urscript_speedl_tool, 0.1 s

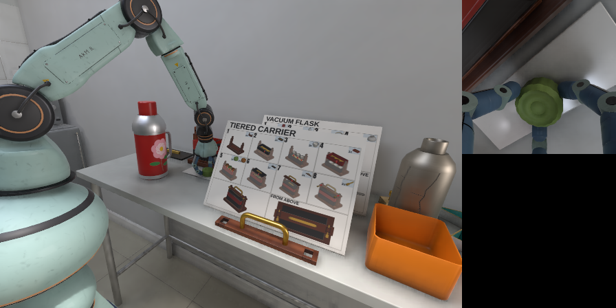R -88 360 839, 4 97 22, -16 23 -96, 47, tips 0 -31 146, 27 16 146, -28 17 146. Base. Camera 1238, 1 32 95, 100 -3 0

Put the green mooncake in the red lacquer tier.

speedl(in_tool([0.000, -0.031, -0.135, -0.03, -0.02, 0.05]), a=5)
rq_move(197)
set_thumb([0.000, 0.000, 0.000])
set_index([0.000, 0.000, 0.000])
set_middle([0.000, 0.000, 0.000])
set_base([0.000, 0.000, 0.00])
